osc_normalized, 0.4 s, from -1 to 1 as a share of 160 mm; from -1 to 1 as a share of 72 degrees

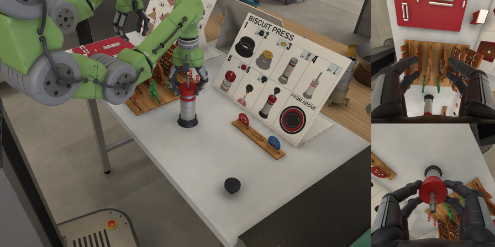R 469 32 138, 1 0 -100, -89 45 0, 40, tips 19 -27 145, 18 28 145, -18 27 145, -18 -27 146. L 395 383 185, 1 0 -100, 97 26 0, 57, tips 19 37 147, 18 -36 146, -18 -36 147, -18 37 146. Base. Camera 116 -767 735, 30 70 -65, 92 -40 0

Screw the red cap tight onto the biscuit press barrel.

[0.001, 0.008, -0.001, 0.004, -0.002, -0.629, 0.60, 0.000, 0.000, 0.000, 0.000, 0.000, 0.000, 0.000, 0.000, 0.000, 0.000, 0.000, 0.000, 0.000, 0.000, 0.000, 0.000, 0.000, 0.000, 0.10, 0.000, 0.000, 0.000, 0.000, 0.000, 0.000, 0.000, 0.000, 0.000, 0.000, 0.000, 0.000, 0.000, 0.000, 0.000]
